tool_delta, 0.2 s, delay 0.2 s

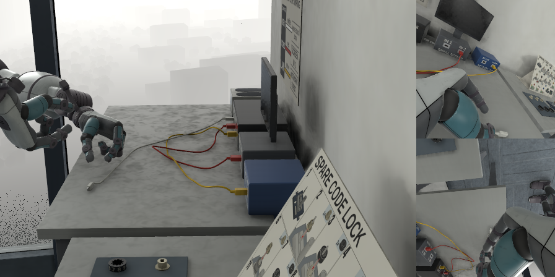R -296 337 1184, 59 9 80, -19 98 3, 12, tips 22 35 153, 23 81 155, 9 55 92. L -275 502 1423, -4 44 -90, -100 0 5, 11, tips 21 -36 154, 23 -81 155, 9 -54 93. Base. Camera 556, 0 31 95, 100 1 0

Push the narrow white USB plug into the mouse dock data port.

R500500500500500500501t500500500i500501500m500500500 L502503557500497500499t500500500i500500500m500500500 B500500500
